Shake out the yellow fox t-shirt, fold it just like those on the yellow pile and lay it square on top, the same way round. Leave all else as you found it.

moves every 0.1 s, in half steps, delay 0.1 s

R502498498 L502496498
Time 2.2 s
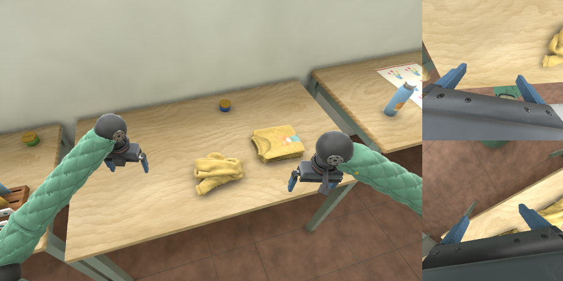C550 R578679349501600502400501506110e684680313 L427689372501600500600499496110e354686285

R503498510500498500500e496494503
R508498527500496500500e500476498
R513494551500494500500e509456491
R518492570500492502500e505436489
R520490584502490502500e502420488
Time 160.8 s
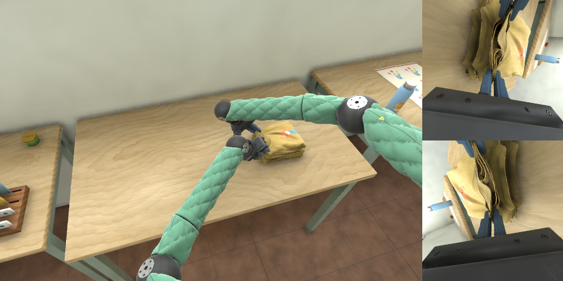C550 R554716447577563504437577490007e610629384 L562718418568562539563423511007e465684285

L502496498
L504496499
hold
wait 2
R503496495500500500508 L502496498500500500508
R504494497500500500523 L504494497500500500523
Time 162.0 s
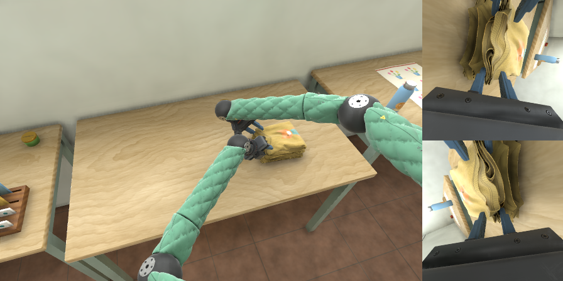C550 R555716447577563504437577490030e611629384 L563717418568562539563423512030e466684286

R477494491500500502500 L475494491500500502500
R462494485499500504500 L462492487499500504500
R453492484499500504500 L452490487499500504500
R449490483499500504500 L447488485499500504500
R449486485499500506512 L447486483499500506512e477484491
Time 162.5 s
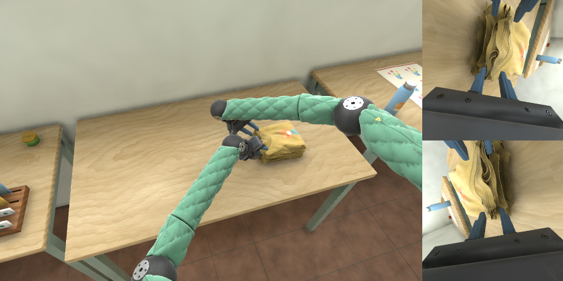C550 R548715445576565503436576489030e606629382 L556716417567563539565425512030e462683283

R453478484499500508500 L455478482499500506500e475478495
R462470485499500508528 L459470483499500506528
R470460484499500508500 L470460484499500508500
R477454483499500506516 L476452485497500508512
R488450486499500508500 L488448488497502508500
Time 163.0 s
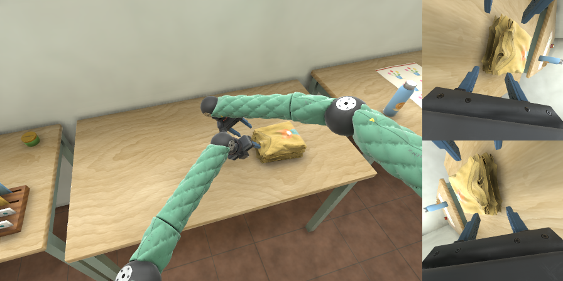C550 R537711443572569503432572489059e600627381 L545712413564567539568428513058e453677279

R494448489497502510512e492470499 L495450491497502510512
R501448494498502512500e497470505 L501450494498502512500
R501448494498502512512e496468503 L501448494498502512512
R503446494498504512500e501476504 L501446494498502512500
R503442494497504510505e498468500 L499446494497502510506
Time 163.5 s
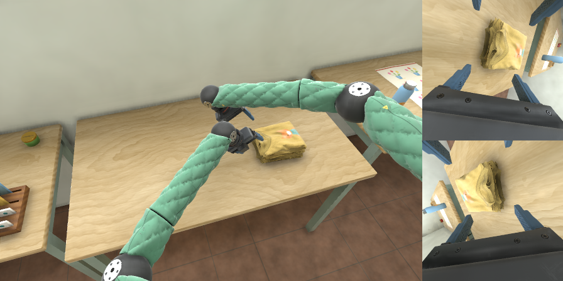C550 R534698440566576501425565488095e606616384 L542699411557574536575435513094e449668282

R505456495497502508500e494482499 L501458496497502508500
R504466497497500506500 L502466498499502506500
R504484499499502504500 L502482498
hold
R502496498500500500500
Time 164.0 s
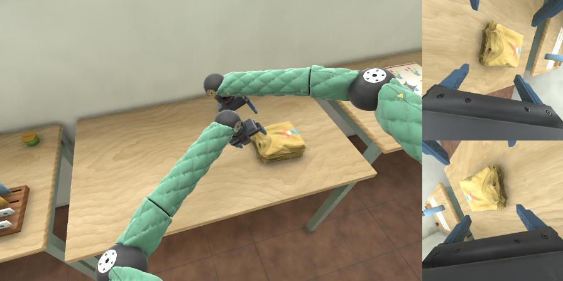C550 R535688440560580499420560488100e611607386 L542690410552578535579441513100e447661285

hold
hold
hold
R506498497 L504496497
hold
R506498497
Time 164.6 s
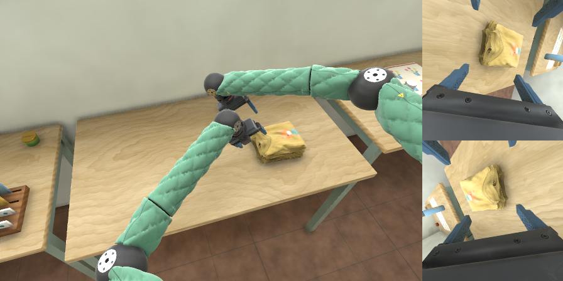C550 R535688440560580499420560488100e611607386 L542690411553578535579441513100e447661285

hold
hold
hold
R514498502499500506500 L515496504499500506500
R531500506496500513500 L530498512498498514500
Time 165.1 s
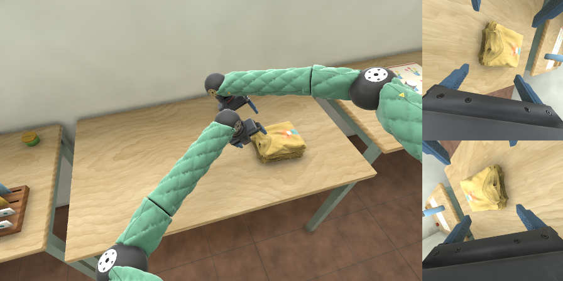C550 R536688439560580499420559488100e612607386 L542690411552578535579441513100e447661285

R552504511493502519500 L549502521499498522500
R564508513489502524500 L558508526498498527500e552470567
R569512517489502526500 L564510527498498527500e561468572
R567514517490500528500 L564510525498496529500
R563514515490500528500 L562514522498496529500
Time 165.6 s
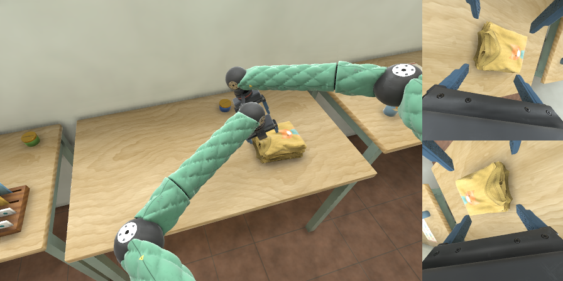C550 R550691443544590492411543485100e631607390 L555692417535587534589458515100e456654298

R561514518489502526500 L562516522498496529500
R563516515491502525500 L564518521498498527500
R565520515493500525500 L565520519498498527500
R565524515493500525500 L565524517495498525500e591482560
R563530517495500523500 L567528517495498525500e597482557
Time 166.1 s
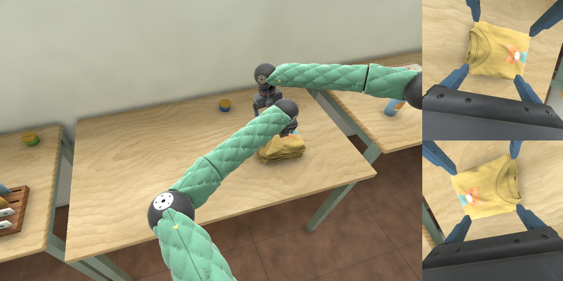C550 R567696448522596485403519483100e656612391 L572698423512594532597481518100e474648313

R557540514495500523500 L557536514495500523500e594490550
R546546510495500521500 L546542510497500521500
R527542504496500515500 L527540506498500514500
R514536502499500508500 L514536502499500508500
R504526497 L502528500
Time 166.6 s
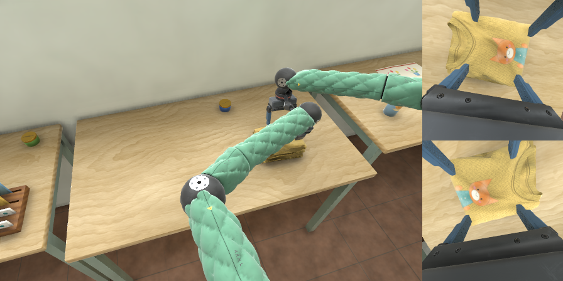C550 R579707452505598481402502483100e672619389 L584709426496596529598499519100e493646323

R499516496 L501518496
R499516496 L501518496
R501522496 L501522496
R501528496 L502528498
R499528496 L502526498
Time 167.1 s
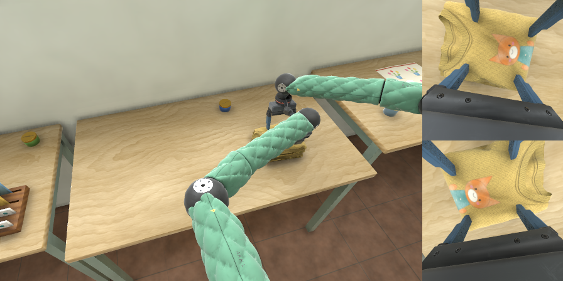C550 R580714451505598481401501483100e672623388 L584716426495596529598499519100e496649323

R499522496 L500522498
R497512496 L498514498
R497504496 L497506496e517502506
Le517500508
hold
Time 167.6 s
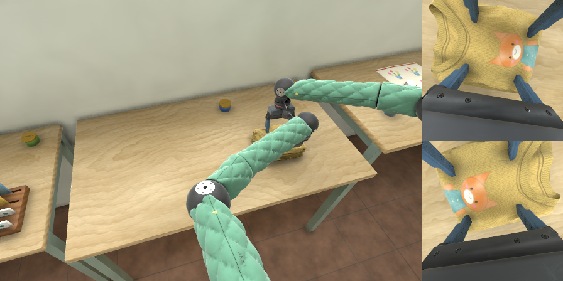C550 R579718451505598481402501483100e671625388 L585720426495596529598499519100e497651323

hold
hold
R498480498 L499482496
R497462496e486490502 L499462496
R497440496e485480506 L497442496
R497430496502500498500 L495430495500500498500
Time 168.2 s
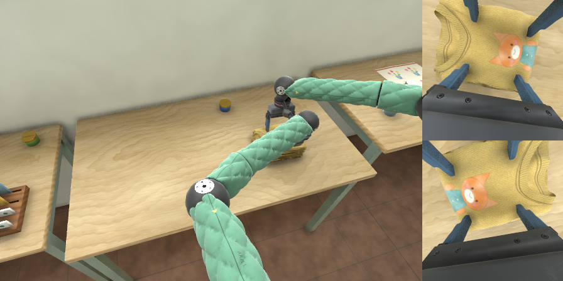C550 R579716451505598481402501483100e671624388 L584717426495596529598499519100e496650323

R489426493501502494500 L486426490501502494500
R478428489503502490500 L474428485503504490500
R465434483502502486500 L459434483504504485500e451488483
R459438479502504486500 L455438482502504486500
R457442478502506484500 L455442478502504486500
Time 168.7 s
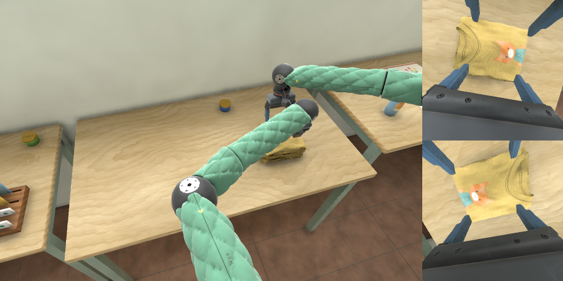C550 R575699450511598483402508484100e669615389 L580701424502595530598493517100e486644321

R461446479502506484500 L458448476502506486500
R458446478502506484500 L456448474502506484500
R457448478502506486500 L454450474502508484500
R452452476502506484500 L450452475502508484500
R450456475502508484500 L446456475502508484500e451504464
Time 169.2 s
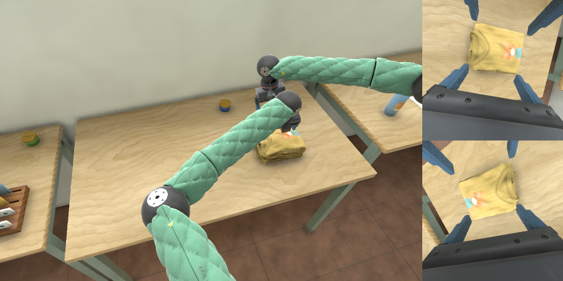C550 R564685445523596483403522490100e657607391 L568687419516593532597479512100e470643312

R446456473504508483500 L442460474502506484500
R448460473504508483500 L440462474502506484500
R446462473502506484500e406490493 L440466472502506486500
R446466475502506486500 L438466472502508486500
R455472478502504488500 L450476475502506488500
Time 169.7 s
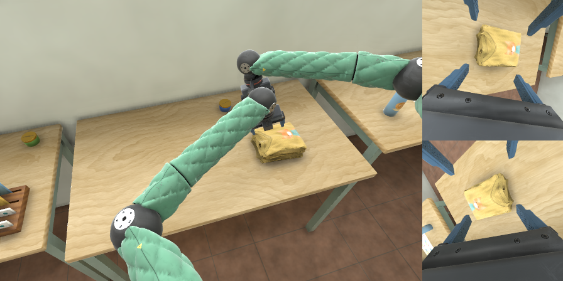C550 R550675439536592483407536496100e641602391 L553677413531590532594466506100e455644301

R469484482501504492500 L463484483501504490500
R484490488 L482490490
hold
R504496497500500500500
hold
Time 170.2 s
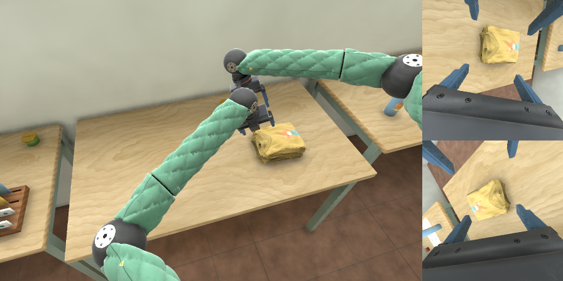C550 R542672436541590483409541499100e632600390 L545674410539587531591459502100e448646294

hold
hold
hold
hold
hold
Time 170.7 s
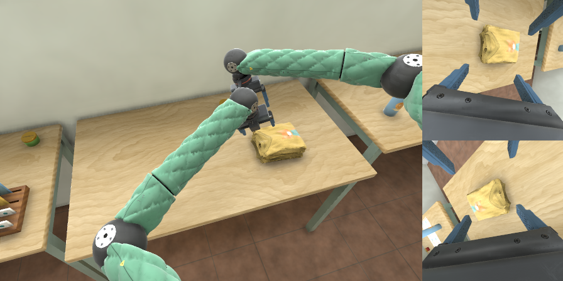C550 R543672436541590483409542499100e632600390 L545674410538587531591459502100e448646294

hold
hold
hold
hold
hold
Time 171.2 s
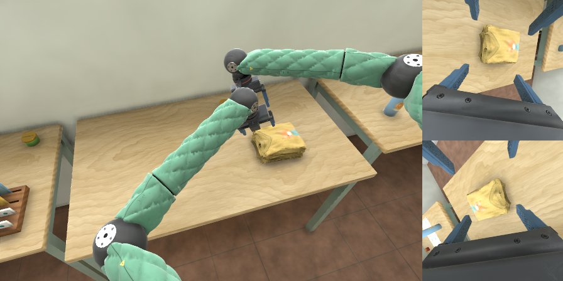C550 R543672436541590483409542499100e632600390 L545674410538587531591459502100e448646294

done
